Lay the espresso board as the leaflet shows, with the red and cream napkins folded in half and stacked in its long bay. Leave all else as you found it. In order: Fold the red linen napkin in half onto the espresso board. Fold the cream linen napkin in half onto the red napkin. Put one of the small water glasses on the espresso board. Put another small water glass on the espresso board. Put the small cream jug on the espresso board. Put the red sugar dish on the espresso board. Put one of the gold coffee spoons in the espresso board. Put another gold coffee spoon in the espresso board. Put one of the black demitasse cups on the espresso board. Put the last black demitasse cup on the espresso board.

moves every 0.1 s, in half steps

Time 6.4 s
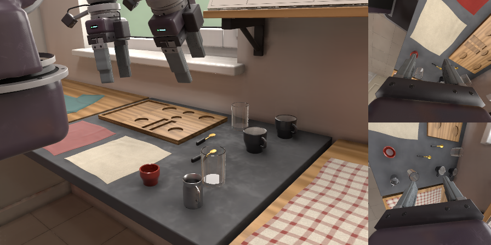C519 R503530406524588541539453579066e470420351 L460539430509599492536504593066e421425413

R462518483493518519496 L495502485500524497496
R463518482492516518500 L495502485500522497500
R465516480490516516500 L495502485499522498500
R465514480490518516500 L495504485499522498500
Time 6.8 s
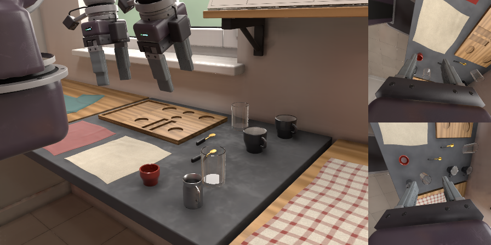C519 R495534402517593533555464575062e470420353 L460540427509599491551503586062e420426412

R466514479489518515496 L497504484500524497496
R468514478489518515500 L495504485500524497500
R465514478488518513500 L495504485500522497500
R465512475488518510500 L495502485500522497500
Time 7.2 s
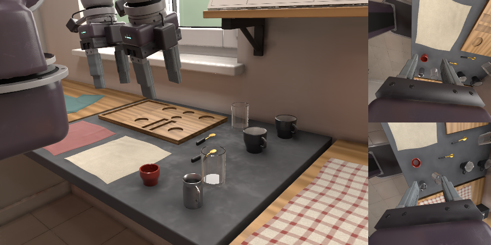C519 R488537397510597523568476569058e470419357 L459541424509599489566502575058e420426411

R466510473488520510496 L494502484499524498496
R468510472488520510500 L494502484499524498500
R468510472485520510500 L495502485499522496500
R471510472485520510500 L495502485499522496500
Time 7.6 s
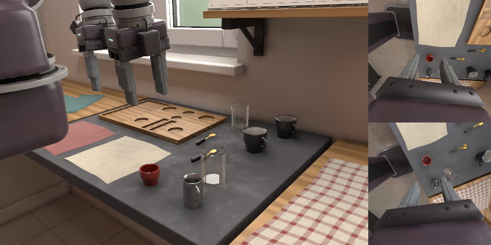C519 R482540392505599512579488560054e468419359 L458542421509599487578501563054e420427410

R472510474487518509496 L495504485500522497496
R475508474487516506500 L497504487500520497500
R478504477490514504500 L496502490499516498500
R483502483493510504500 L496500493500512500500
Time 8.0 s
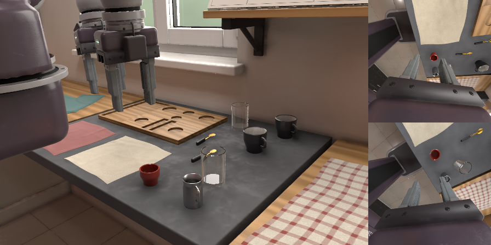C519 R476542387501600503587497550050e467420361 L458543419509598485586500550050e420427410

R490502488494508502500 L496500493500508500500
hold
L499498498500502500500
R499498498
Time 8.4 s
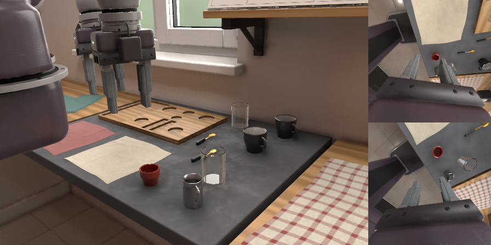C519 R475542385500600500589500547050e467420361 L457543418508599485588500547050e420427410

hold
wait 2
L497498497
hold
hold
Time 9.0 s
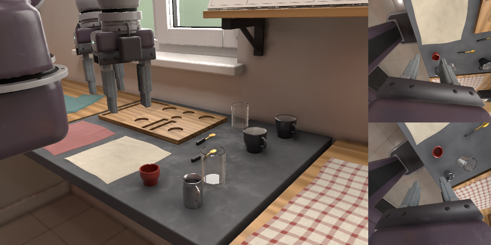C519 R475542385500600500588500547050e467420361 L457543418508599485588500547050e420427409

hold
B501503502
B504510507
B508521515
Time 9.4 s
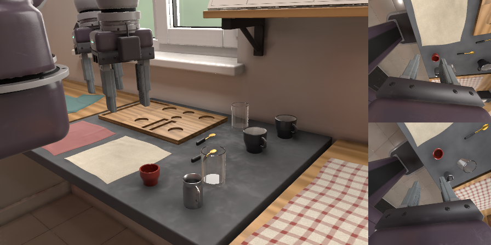C519 R475542387500600500588500547050e466420363 L456542420508599485588500547050e419427411

B512533522
B516544529
B518551535
B520557539
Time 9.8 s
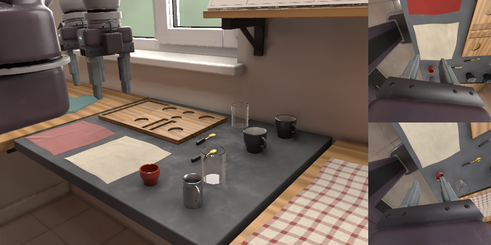C519 R460542413500600500583500556050e456420385 L438543444510598486583500556050e405427428

B521560541
B521561541
B520560540
B519556538
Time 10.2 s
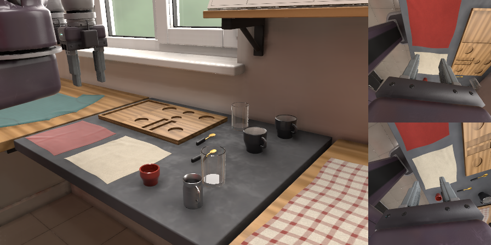C519 R441542439500600500577500564050e438420414 L417543468511598487576500564050e382427451

B518550534
B515542528
B511532522
R505500493501500502500 B508520514
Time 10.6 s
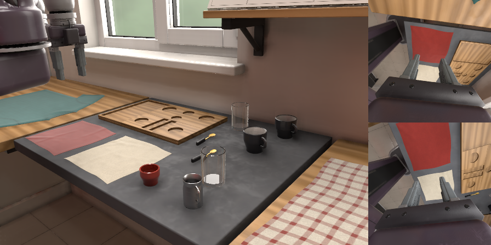C519 R422542461501600500570500571050e423420433 L395543487513598488570500571050e364427465

B504509506
hold
hold
R499498498
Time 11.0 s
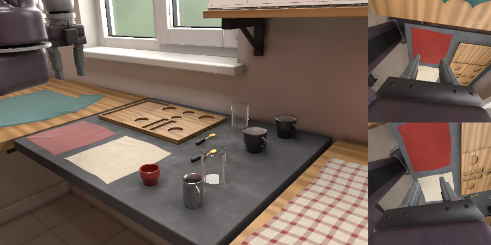C519 R422542461500600500570500572050e422420436 L395542487512599488570500572050e362427467

hold
hold
hold
hold
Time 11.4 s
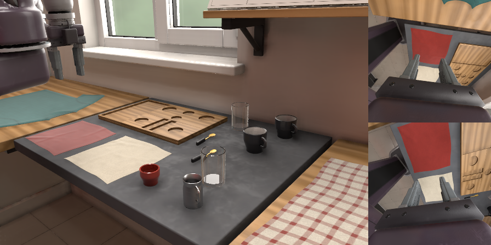C519 R422542461500600500570500572050e422420436 L394543487512598488570500572050e362427467

hold
R500502497 L500502497
R499512498e500514500 L499512498e500514500
R499528498e500530497 L499528498e499530498
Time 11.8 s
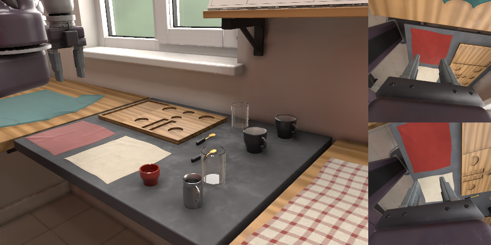C519 R422544461500600500570500572050e422421436 L395545487512599488570500572050e362428468

R499542498e500544500 L499542498e500542500
R499552498e499550508 L499550498e504548505
R500552500e501550510 L500552500e504550505
R500546500e500546503 L500546500e501546502
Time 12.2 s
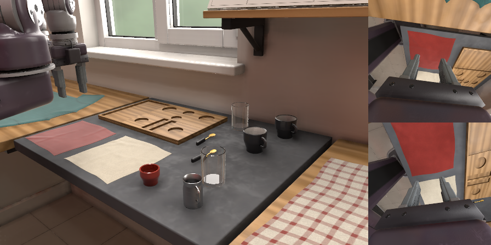C519 R422556461500600500570500572050e422431438 L395556487512599488570500572050e363438468

R500542497e502542499 L499542498e500544500
R500538497e500540497 L500540497e499542498
R499536498e499540496 L500536497e497540497
R499528498e500534487 L499528498e493534492
